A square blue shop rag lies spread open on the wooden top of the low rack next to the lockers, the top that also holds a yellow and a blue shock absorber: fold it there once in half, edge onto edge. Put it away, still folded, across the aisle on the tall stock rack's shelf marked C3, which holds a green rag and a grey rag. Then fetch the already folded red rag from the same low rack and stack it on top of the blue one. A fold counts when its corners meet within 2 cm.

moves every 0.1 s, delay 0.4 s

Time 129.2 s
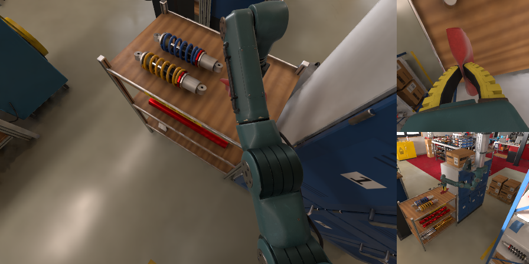C569 R535618336501600499554500584006e533579264

hold
hold
hold
hold
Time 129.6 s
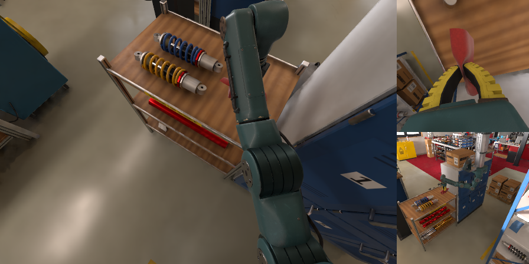C569 R535618336500600499554501584006e533579264

hold
hold
hold
R500499500
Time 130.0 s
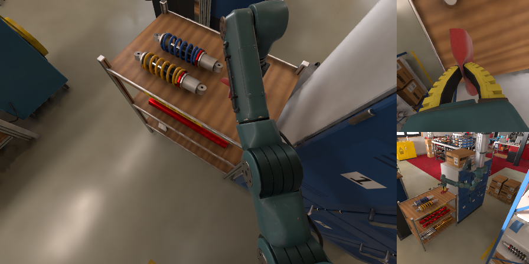C569 R535618336500600499554501584006e533579264

R500498500
hold
R500498501
hold
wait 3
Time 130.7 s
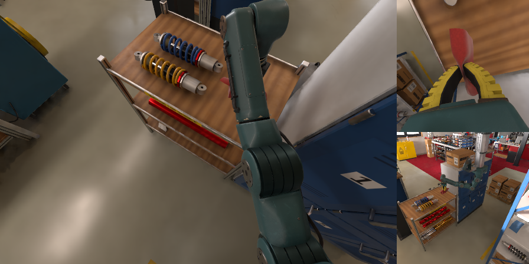C569 R535617336500600499554501584006e533578264

hold
hold
hold
hold
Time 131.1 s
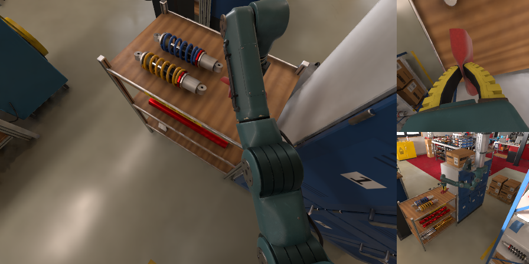C569 R535617336500600499554501584006e533578264

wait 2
B500500503
B500501509
B500502517
B500503524
B500504530
B500504536
B501505542
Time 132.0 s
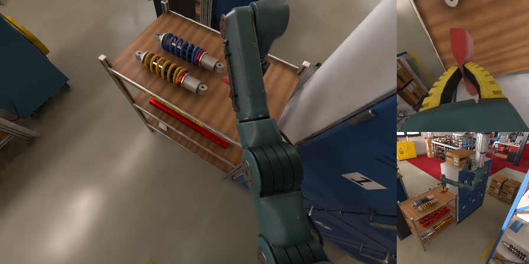C569 R535617336500600499554501584006e533578264

B501506549
B501507554
B501508559
B502509564
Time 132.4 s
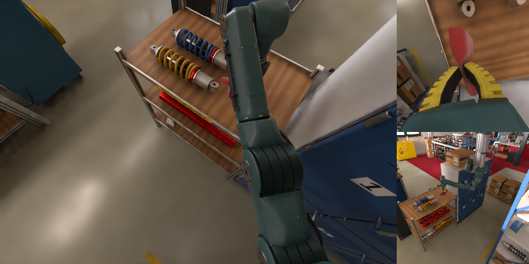C569 R535617336501600499554501584006e532578264

B503509569
B504510572
B504510575
B505511579
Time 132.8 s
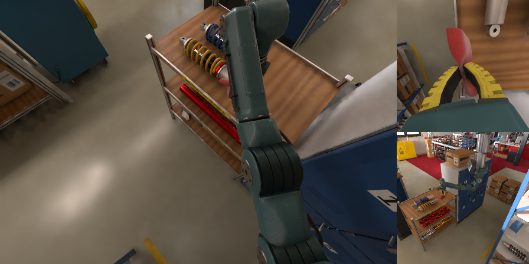C569 R535617336501600499554500584006e532578264

B506511582
B507511583
B508511584
B509510585
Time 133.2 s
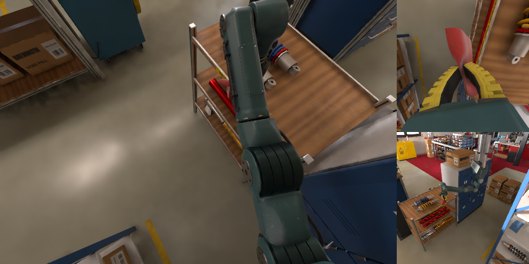C569 R535617336501600499554501584005e531578264

B509510585
B509509585
B510508584
B511507583
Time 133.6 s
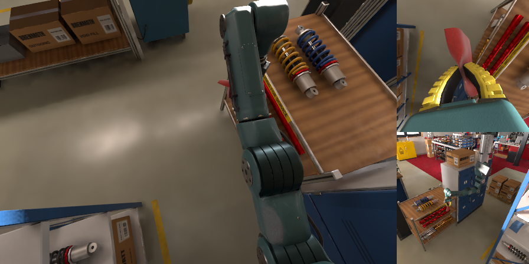C569 R535617336501600499554501584005e531578264

B511507580
B510506578
B510504575
B509503571
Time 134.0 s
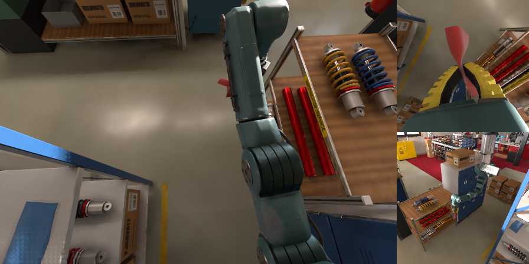C569 R535617336501600499554500584005e531578264

B509503567
B508503563
B508502558
B507501552
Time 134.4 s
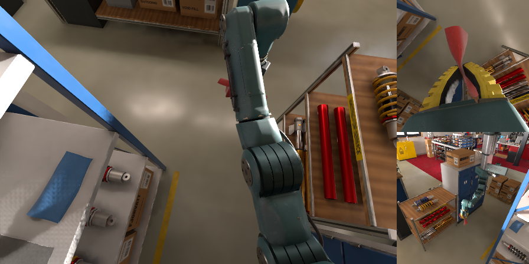C569 R535617336501600499554500584005e531578264

B506501547
B505500541
B504500535
B503501528
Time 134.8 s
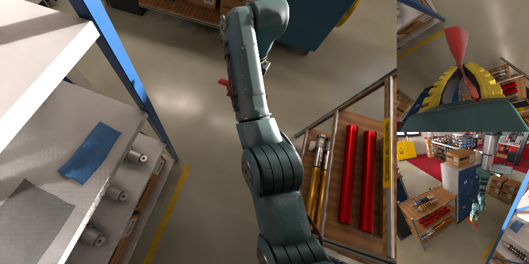C569 R535617336501600499554501584005e532578264

R500500499500500501500 B502500521
B501499514
B500500508
hold
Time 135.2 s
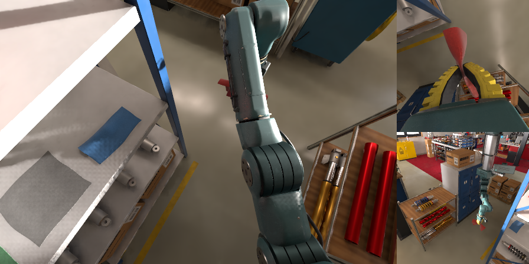C569 R535617336501600499554500584005e533578264

hold
hold
hold
hold
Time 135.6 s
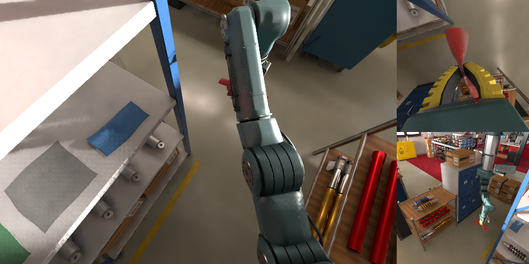C569 R535617336500600499554501584005e534578264

hold
hold
hold
hold
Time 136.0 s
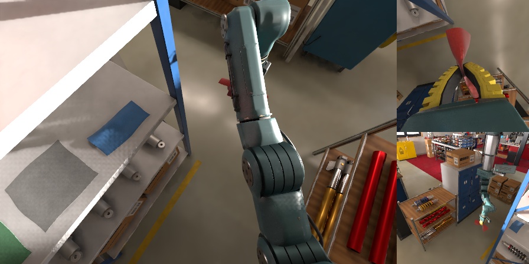C569 R536617336500600499554501584005e534578264

hold
hold
hold
hold
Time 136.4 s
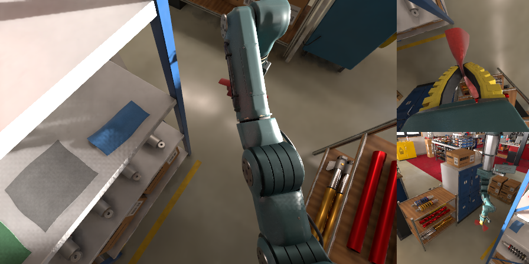C569 R536617336500600499554501584005e534578264

hold
hold
R494499497502497500500
R487499493504493501500
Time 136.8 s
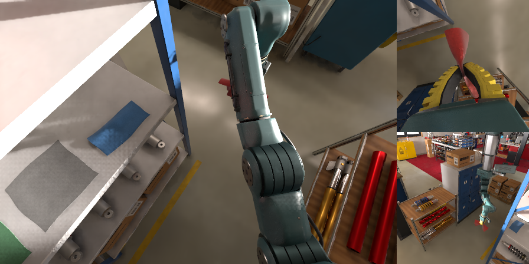C569 R536617336500600499554501584005e534578264

R480499488505489502500
R476498487506487502500
R473496485508485502500
R471495484508484503500
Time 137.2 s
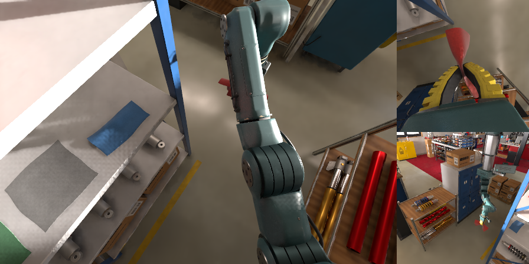C569 R534616335500600501551499586005e533580261

R468496483508483503500
R466497483508483503500
R465497481509483503500
R465497481509483503500
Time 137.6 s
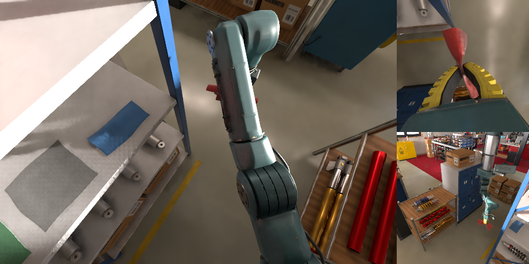C569 R523615329495599511533491594005e531585251

R465496481509484503500
R466495481510484503500
R468496481510484503500
R469497481510484503500
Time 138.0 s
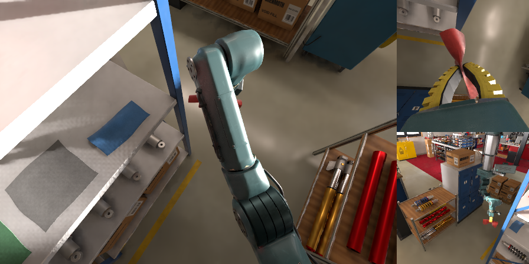C569 R507614320486596523506477597005e530589240

R467497482510484503500
R464496482511484503500
R461496482511484503500
R459497483510484503500
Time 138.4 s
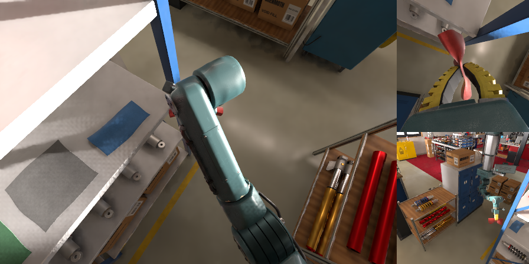C569 R494612313477592532487464592005e530593231

R456497487511485503500
R455497491512486503500
R455499493513486503500
R455500494513486504500
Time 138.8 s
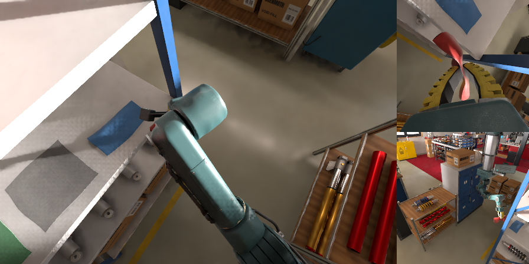C569 R476610304464584540465448578005e531596224

R455499496512486504500
R457498499511487503500
R463500505508492502500
R470501510504496502500
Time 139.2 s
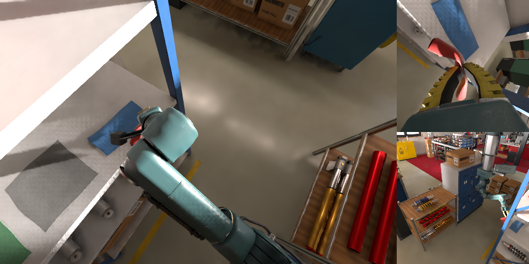C569 R459610301453576545454435561005e528599223

R472501517
R471501521
R472501523
R476501521
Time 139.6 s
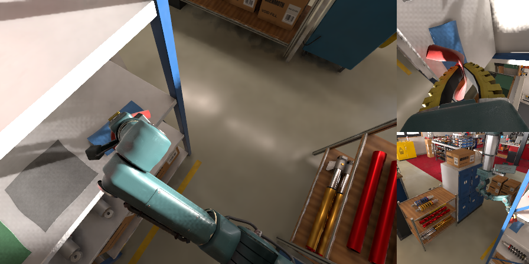C569 R440609302443568547448426544005e522599225

R481501519
R485500516
R492500510
hold
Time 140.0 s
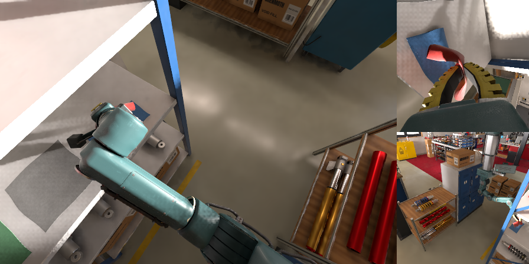C569 R429610309443567547449426543005e511595233

hold
hold
R500499501501500500500
hold
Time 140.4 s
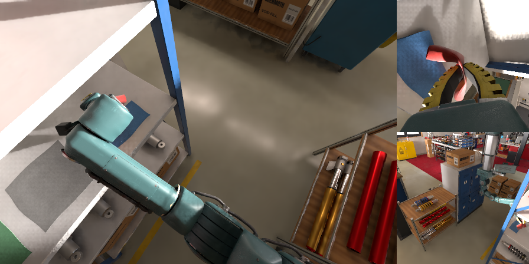C569 R424610314443567547449426543005e507592236

hold
hold
hold
hold
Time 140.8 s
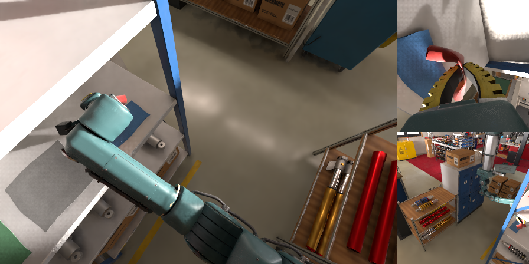C569 R424610315443567548449426543005e507593236

hold
hold
hold
hold
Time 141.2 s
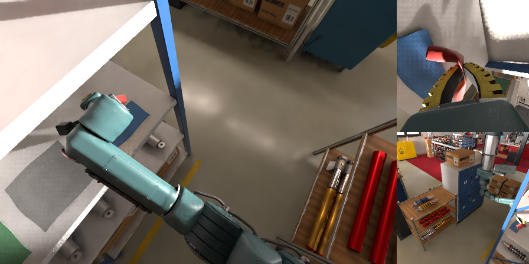C569 R424610315443567548449426543005e507593236

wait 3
R497505504499500499500
R494510508499500498500
R495512507499500498500
R500512502498500497500
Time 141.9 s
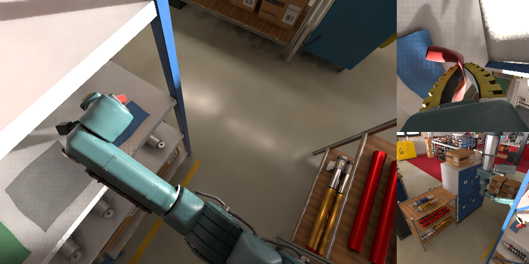C569 R424610315443567548449426543005e507593236

R504513498498500497500
R507512495498500498500
R511511491498500498500
R513509490498500498500
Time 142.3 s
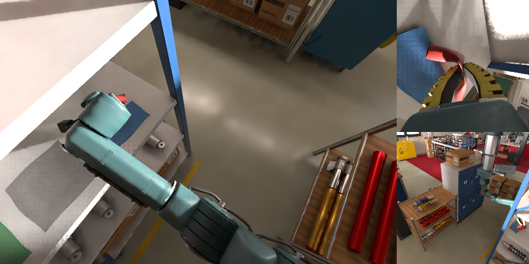C569 R422615317445570546446428545005e505592238

R512508490498500498500
R511508490498500498500
R510508490499500498500
R511509491499500497500
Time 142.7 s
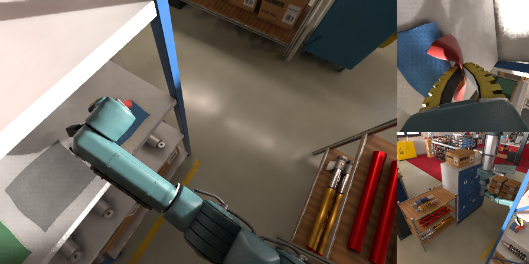C569 R427619314447573544444431547005e508594236

R511510492498500498500
R510509493
R510510493
R508509493
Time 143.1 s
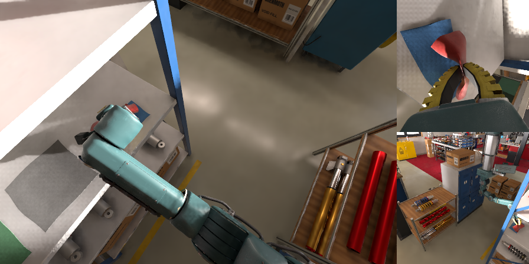C569 R432623310450575543442434548005e511597233

hold
hold
hold
R500501500500500499500
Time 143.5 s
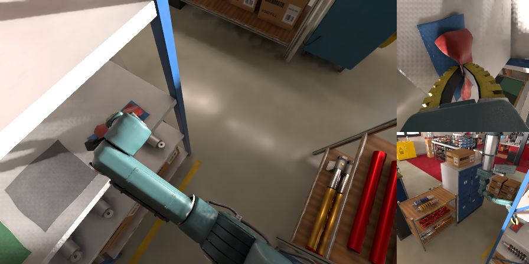C569 R436627306450576542442435549005e515599230

R500501500500500499505e498512501
R500501500500500500500
R500501500500500500511
hold
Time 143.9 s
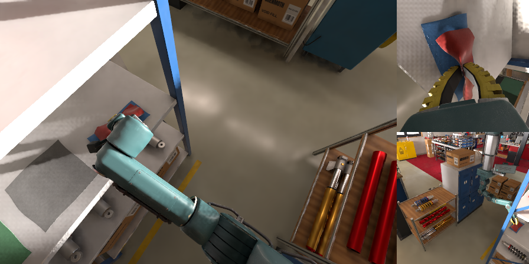C569 R436628306451576542441435549005e515599230

R500501500
R500501500
hold
hold
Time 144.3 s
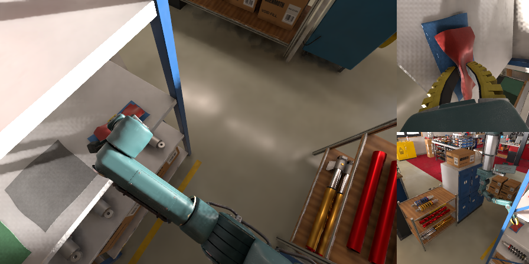C569 R436628306451576542441435549018e515601230

hold
R503494496500500500504
R507488493500500500503
R508486492
R506486494500500500522
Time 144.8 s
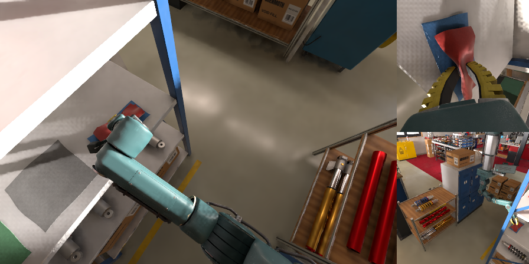C569 R436628306451576542441435549018e515601230

R501482497500500501500
R496480499500500501540
R488482500500500501529
R481488501500500500531
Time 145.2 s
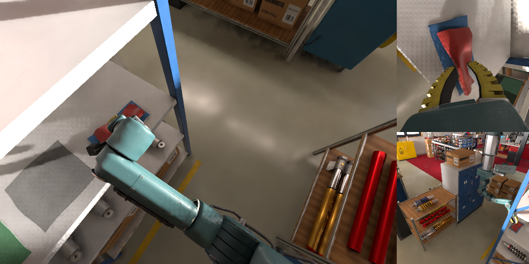C569 R439622303451576542441435548028e517601228

R480493502
R483497503
R491499502
hold
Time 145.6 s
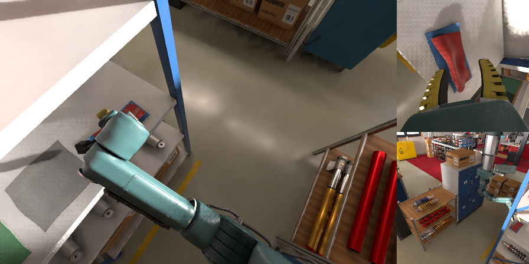C569 R434615303450576542442435549080e513598230

R500500500
hold
R501501501500500500478
R508504506498500498500
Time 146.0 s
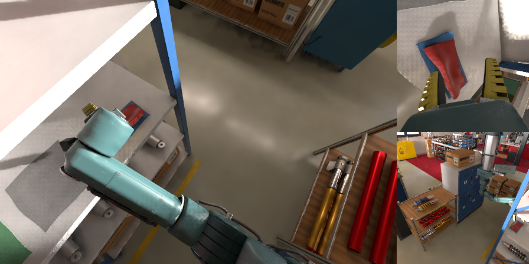C569 R429614304450576542442435548084e510596232

R516507512496500496460
R523509517495500495460
R527510518494500494460
R525510518494500492468
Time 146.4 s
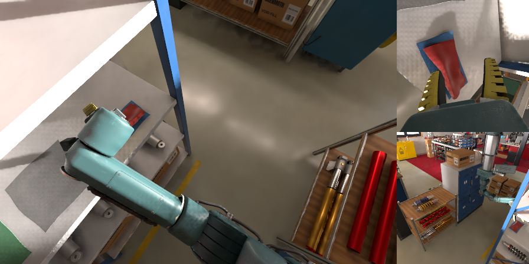C569 R431615305451577541441436549072e510596232

R521509517493500492469
R518509515494500492500
R516507512495500493500
R510504506497501496500
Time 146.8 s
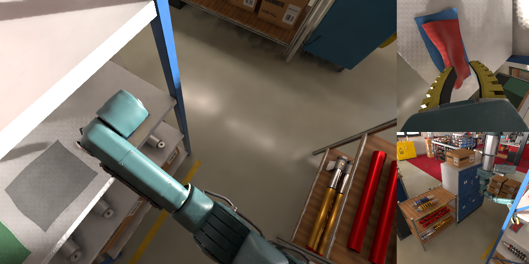C569 R442620313459585534435447555011e511594237

Re498502504
hold
hold
R502504499496499495500
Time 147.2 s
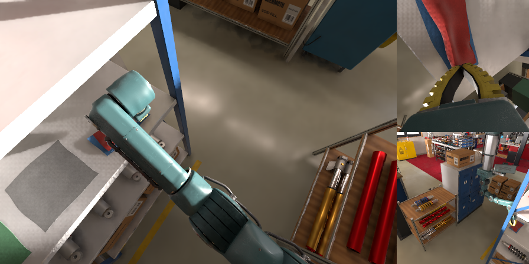C569 R447622317466590528432456558000e509591242

R503508498492499490500
R500508501492500490500
R497508503493500491500
R496508504493500492500
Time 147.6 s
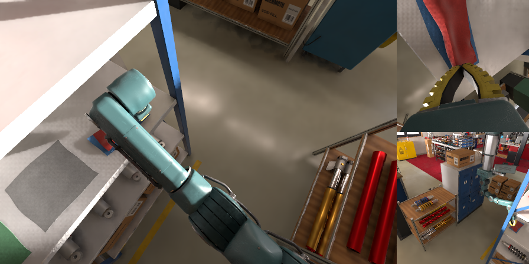C569 R448623317469591526430459559000e508590244

R495507504494500493500
R495507504494500493500
R496506503495500493500
R497502503497500496500
